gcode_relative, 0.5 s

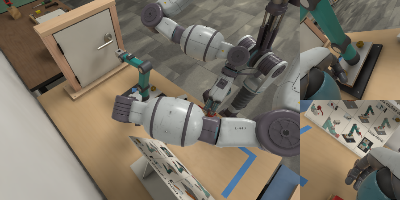R 301 167 856, 0 0 -100, 93 37 0, 48, tips 21 24 154, 33 93 155, 9 92 155. L 656 61 861, 0 0 -100, 33 95 0, 29, tips 25 -24 133, 25 -92 135, 9 -55 93. Base. Camera 736 520 1577, -18 -58 -80, -93 38 -6

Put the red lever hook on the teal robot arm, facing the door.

T1 G91 G1 X0.3 Y0.5 Z-30.2 A0.0 B0.0 C-0.5 S47.7
T2 G91 G1 X0.0 Y0.0 Z0.0 A0.0 B0.0 C0.0 S28.3
